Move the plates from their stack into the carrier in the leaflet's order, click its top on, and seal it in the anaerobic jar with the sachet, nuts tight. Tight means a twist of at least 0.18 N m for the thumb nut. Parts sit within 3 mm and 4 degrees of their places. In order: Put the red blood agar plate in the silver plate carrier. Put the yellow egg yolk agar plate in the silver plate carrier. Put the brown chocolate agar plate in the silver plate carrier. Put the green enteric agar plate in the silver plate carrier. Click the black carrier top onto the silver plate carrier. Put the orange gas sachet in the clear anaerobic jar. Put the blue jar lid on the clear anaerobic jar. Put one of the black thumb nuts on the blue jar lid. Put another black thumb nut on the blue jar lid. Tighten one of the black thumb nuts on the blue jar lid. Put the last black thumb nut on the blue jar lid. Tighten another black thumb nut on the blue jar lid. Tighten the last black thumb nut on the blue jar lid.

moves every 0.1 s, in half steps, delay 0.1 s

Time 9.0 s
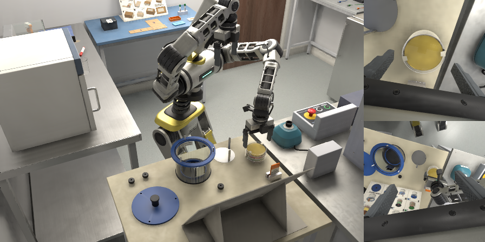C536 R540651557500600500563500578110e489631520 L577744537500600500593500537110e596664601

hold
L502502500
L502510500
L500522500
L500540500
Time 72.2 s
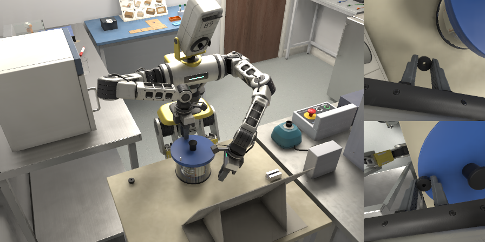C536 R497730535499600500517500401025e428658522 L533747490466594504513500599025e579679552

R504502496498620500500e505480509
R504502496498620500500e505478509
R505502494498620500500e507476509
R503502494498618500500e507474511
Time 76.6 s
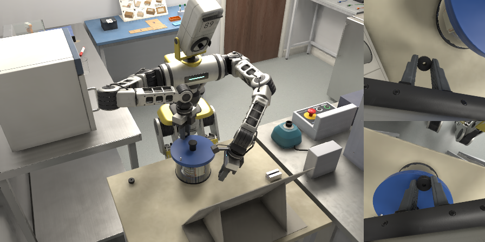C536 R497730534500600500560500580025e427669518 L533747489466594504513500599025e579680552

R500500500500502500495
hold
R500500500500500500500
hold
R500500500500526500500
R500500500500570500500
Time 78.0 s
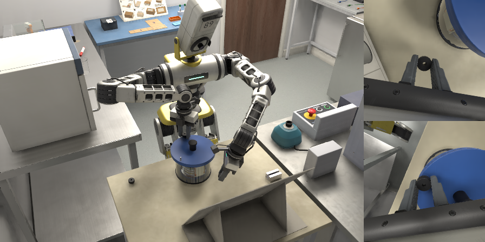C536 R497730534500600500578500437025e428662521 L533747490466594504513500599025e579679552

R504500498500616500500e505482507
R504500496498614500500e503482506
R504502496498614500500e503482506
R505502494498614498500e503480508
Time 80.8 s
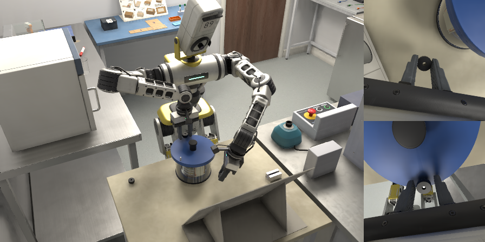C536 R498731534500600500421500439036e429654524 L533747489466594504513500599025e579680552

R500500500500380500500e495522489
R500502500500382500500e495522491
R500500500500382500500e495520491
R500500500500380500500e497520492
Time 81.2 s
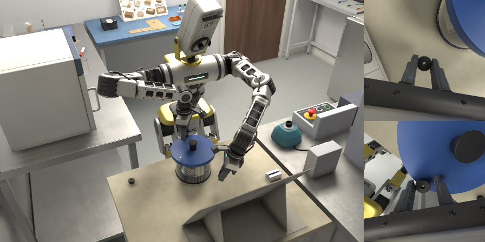C536 R498731534500600500498500400036e428659522 L533747489466594504513500599025e579679552

R500500500500380500500e497520492
R500502500500380500500e499518494
R500500500500380500500e499518494
R500500500500380500500e499518494
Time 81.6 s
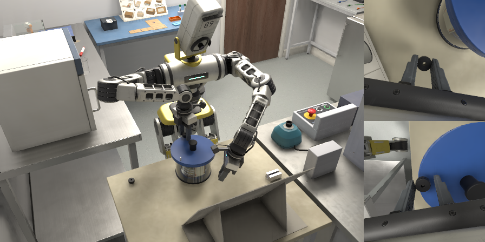C536 R497731534500600499576500436036e428663520 L533747489466594504513500599025e579679552

R500500500500380500500e498516496
R500500500500380500500e498516496
R500500500500380500500e499516494
R500500500500380502500e501516494
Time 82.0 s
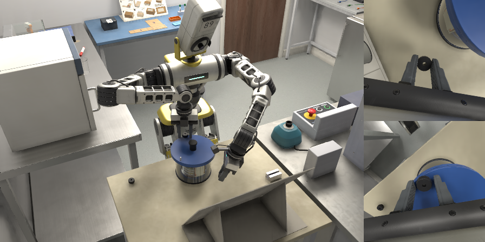C536 R497731534501600500598499519036e427666519 L533747489466594504513500599025e579679552

R500500500500380502500e500516496
R500500500500380500500e500514496
R500500500500380500500e498512496
R500500500500380500500e500514496
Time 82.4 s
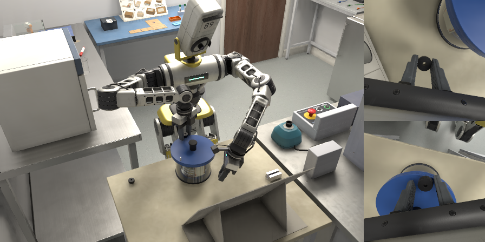C536 R497731534500600500547500588036e427669518 L533747489466594504513500599025e579679552

R500500500500408500485e500512496
R500500500500454500500e500504498
hold
hold
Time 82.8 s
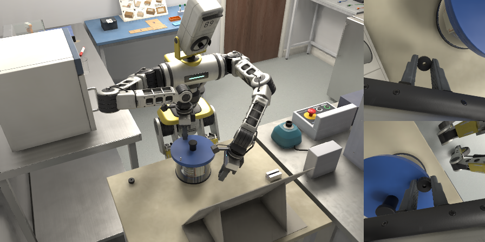C536 R497731534500600500494500600024e427671517 L533747490466594504513501599025e579679552

hold
R500500496500502500496
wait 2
R500500496500548500500
R500500496500596500500
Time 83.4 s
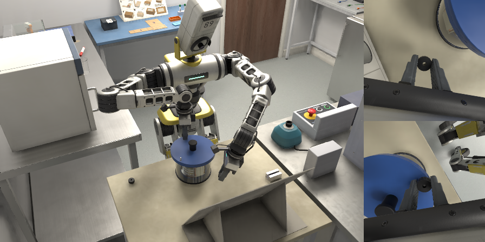C536 R497731534500600500498500600024e427671518 L533747490466594504513501599025e579679552

R500502496500616500500e502484504
R500502496500616500500e501480506
R502500496500616500500e502484504
R502500496500616500500e504486504
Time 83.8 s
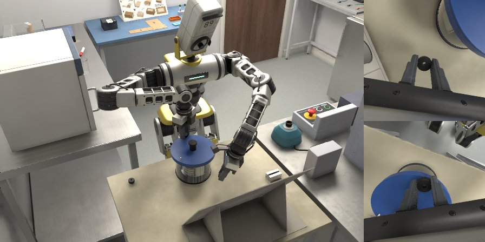C536 R497731534500600500572499570024e427668518 L533747490466594504513501599025e579679552

R502500496500618500500e504484504
R502500496498618500500e502484504
R502500496498616500500e504484504
R502500496500616500500e503484506
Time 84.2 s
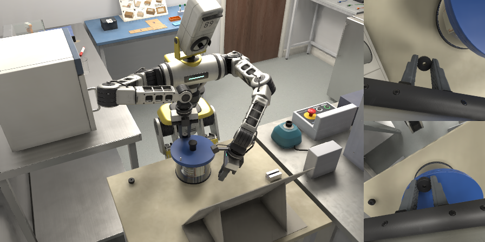C536 R497731535500600500600500492024e428665519 L533747490466594504513501599025e579679552

R502500496500616500500e503482506
R502500496500618500500e505482507
R502502496498618500500e505482507
R502502496498616500500e505482507
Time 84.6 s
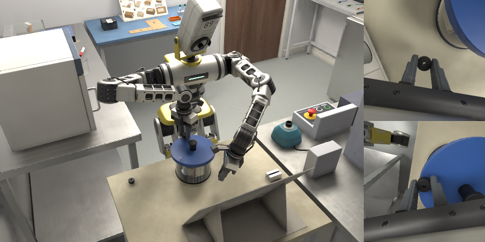C536 R497731535500600500560500420024e428661521 L533747490466594504513500599025e579680552

R502502496500616500500e505480507
R502502496500616500500e505480507
R502502496500618500500e507480507
R502502496500618500500e507480509
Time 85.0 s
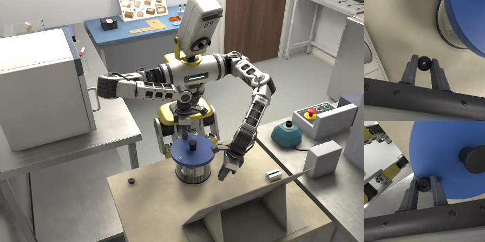C536 R497731535500600500481500402024e429657522 L533747490466594504513501599025e579679552

R502502496498616500500e507478509
R502502496498616500500e507478509
R502502496500616500500e509476511
R502502496500618500500
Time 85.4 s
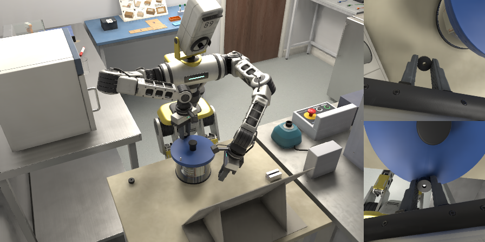C536 R497731534500600500414500449024e430652524 L533747490466594504513501599025e579679552

R502502496500618500500
R502502496500616500500
R502502496500616500500e515470515
R502502496500610500500
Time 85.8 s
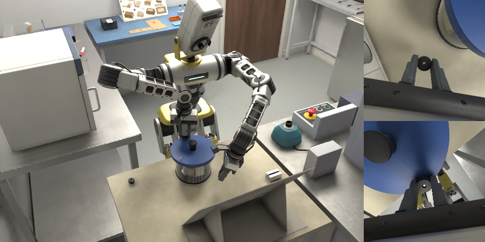C536 R497731534500600500405500531024e431647527 L533747490466594504513500599025e579679552

R502502496500570502500
R502502496500528502500
hold
hold
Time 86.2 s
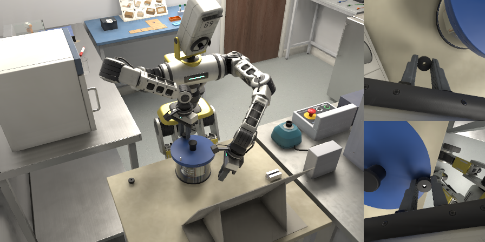C536 R497731534499600501425499566024e433645528 L533747490466594504513500599025e579679552

R502502496498530500500
R502502496498552500500
R502502496498540500500
hold
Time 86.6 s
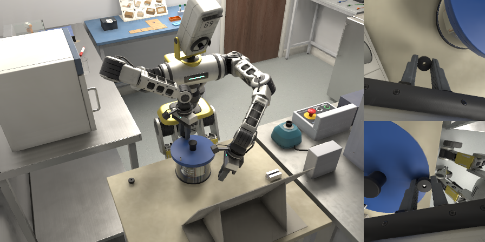C536 R497731534499600500441499580024e433643529 L533747490466594504513501599025e579679552

hold
R502502496500530498500
R502502496500550498500
R502502496498538500500
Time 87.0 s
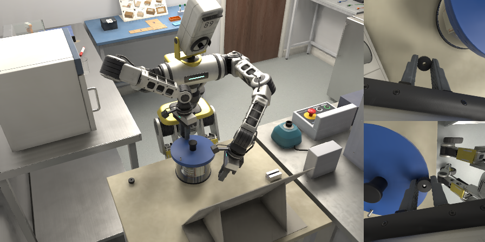C536 R497731534500600501453499588024e434642530 L533747490466594504513500599025e579679552

R502502496498518500504
hold
hold
hold
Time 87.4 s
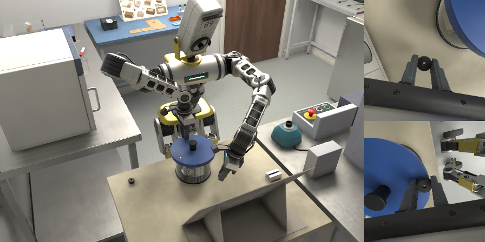C536 R497731534500600500463500593024e434642530 L533747490466594504513501599025e579679552

hold
R502500496500504500520
hold
hold
hold
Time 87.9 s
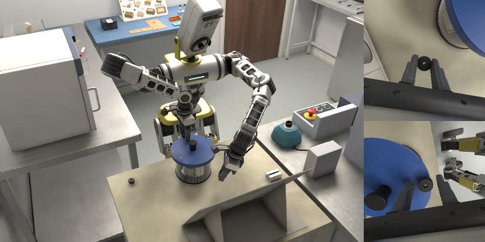C536 R498731534500600500464499593044e434642530 L533747489466594504513500599025e579679552

R500492500 L500492500
R500480500 L500482500
R485466493500484500500 L498460502
R456456478500458500500 L497436508
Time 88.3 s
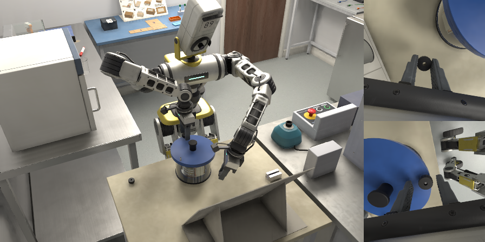C536 R496727533500600500460500592044e431641532 L533743490466594504512501599025e580677552

R429460463500436498505e396552516 L492420517
R412472452500420500500e388578518 L487416533
R405484445500410502500e397588523 L483420551502500500500
R405488443500408502500e411590526 L482426563
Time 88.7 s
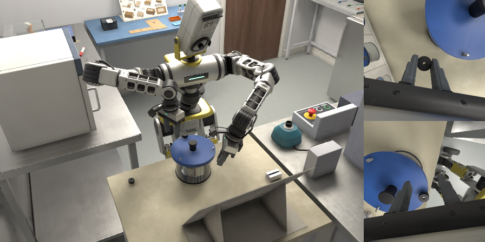C536 R479720523500600500417500556049e408656536 L530725496466594504512501599025e584666557

R409502445500408502500 L481440571
R412528448498408502500 L481460575e529452535
R420552450498408502500 L484486561
R428570457500408502500 L491508535
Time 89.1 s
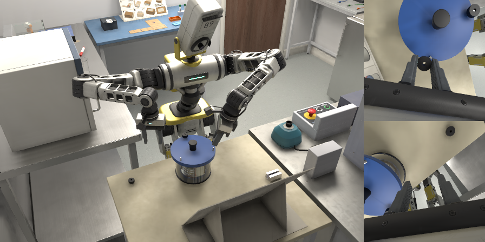C536 R461725512500600500400500492049e395673542 L526716511466594504512501599025e590656564

R431580460500408502500 L495516514
R433582460498408502500
R435578462498412500500
R439574464500416500500
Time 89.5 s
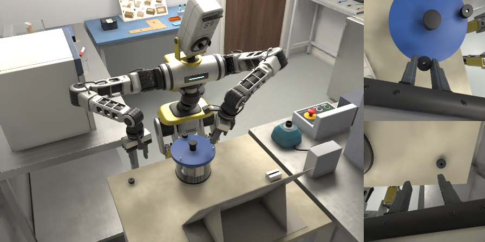C536 R447742504500600500427500432049e390683548 L526718513466594504512500599025e591656564

R452566471500436502500 L500500500500502500500
R473550483498466502500
R491530493498486500500
hold
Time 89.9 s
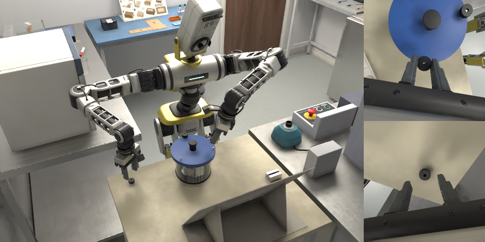C536 R440753500500600500452500412049e389686549 L526718513466594505513500599025e591656564

hold
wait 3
R502500500
hold
hold
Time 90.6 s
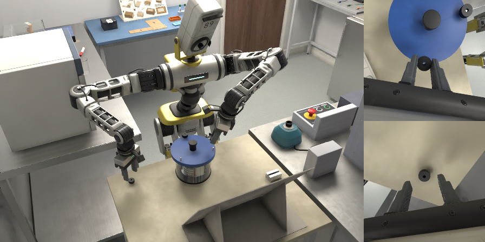C536 R440753500500600500452500412049e389686549 L526718513466594505513500599025e591656564

hold
L500510498
L500522498
R498508500 L500530498
R498518502 L500530500
